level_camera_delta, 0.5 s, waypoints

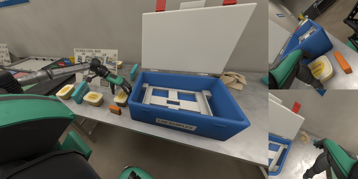R 451 -41 190, 0 100 0, 57 0 82, 96, tips 15 -12 123, 21 106 124, 4 106 125, -13 107 122, -28 104 102. L -114 390 412, 13 99 -4, -96 14 25, 96, tips 15 11 123, 21 -102 125, 4 -105 125, -13 -106 122, -28 -103 103. Base. Head 35 35. Camera 1291, -5 66 75, 100 8 0

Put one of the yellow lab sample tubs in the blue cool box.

R500500500 L500527500501500500500t500500500i500497499m500500500r500500500l500500500 B500500500
